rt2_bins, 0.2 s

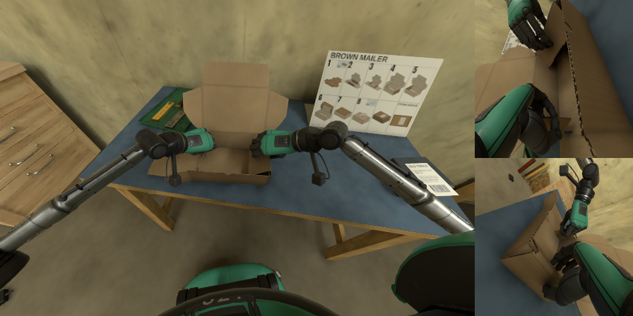R 469 -164 866, 45 2 -89, 19 97 12, 38, tips 16 24 124, 20 79 126, 4 74 125, -13 74 121, -27 74 109. L 543 34 840, 53 -3 -85, -16 98 -14, 0, tips 17 -35 109, 20 -48 109, 7 -46 62, -10 -43 56, -22 -42 50. Base. Head -9 43. Camera 141 -12 1276, 62 -11 -78, -15 -99 2

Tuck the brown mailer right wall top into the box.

0 129 127 122 116 119 123 162 127 129 128 128 127 128 128 126 128 128 127 128 128 128 128 128 128 128 128 128 128 255 128 128 128 128 128 128 128 128 128 128 128 128 128 128 128 128 128 128 128 128
